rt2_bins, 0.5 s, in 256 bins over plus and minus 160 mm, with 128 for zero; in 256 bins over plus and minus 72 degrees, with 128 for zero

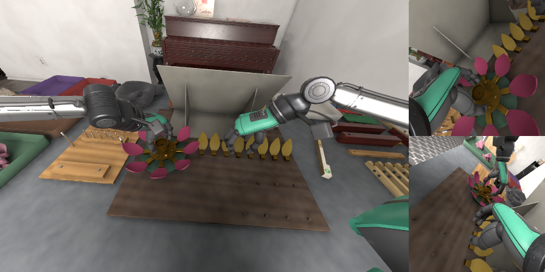R 384 -225 117, 0 0 -100, 40 91 0, 33, tips 15 23 125, 24 71 126, 6 71 125, -10 40 66, -21 40 59. L 502 1 81, 0 0 -100, -76 64 0, 56, tips 15 -11 125, 23 -82 125, 6 -83 125, -10 -40 66, -21 -39 60. Base. Camera 173 -27 427, 66 -25 -71, -29 -95 6

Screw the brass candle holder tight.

0 128 128 128 128 128 128 166 128 128 128 128 128 128 128 128 128 128 128 128 128 128 128 128 127 128 127 128 201 106 128 128 128 128 128 128 128 128 128 128 128 128 128 128 128 128 128 128
